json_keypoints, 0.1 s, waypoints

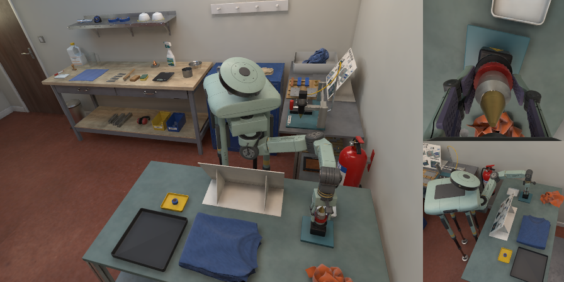R 735 178 961, 0 0 -100, 28 96 0, 54. Base. Camera 1422 -311 1977, -80 6 -59, 15 98 -11
{"arm": {"points": [734.3, 178.1, 1081.1, 724.0, 142.1, 961.2, 745.0, 213.2, 961.0]}, "base": [0.0, 0.0, 0.000]}

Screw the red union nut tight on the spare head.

{"arm": {"points": [733.5, 175.9, 1081.0, 707.8, 160.0, 961.0, 759.4, 193.0, 961.1]}, "base": [0.2, 0.3, 0.001]}
